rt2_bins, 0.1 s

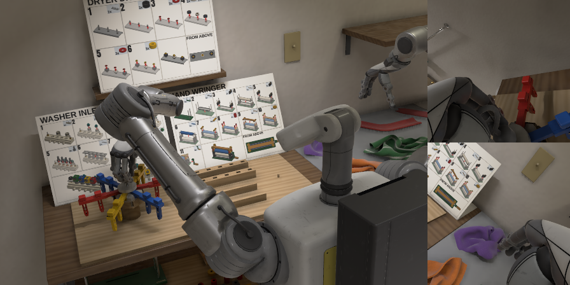R 460 -513 250, 0 0 -100, 100 0 0, 104, tips 9 -10 133, 25 112 135, 7 113 135, -11 113 131. L 630 296 155, 2 4 -100, 50 -86 -3, 21, tips 15 -32 134, 25 -70 136, 7 -68 135, -11 -63 131. Base. Camera -627 596 826, 82 -39 -42, -46 -89 -8

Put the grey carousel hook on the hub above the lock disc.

0 128 128 128 128 128 128 0 128 128 128 128 128 128 128 128 128 128 128 128 128 129 128 127 128 122 240 128 128 128 128 128 128 128 128 128 128 128 128 128 128 128
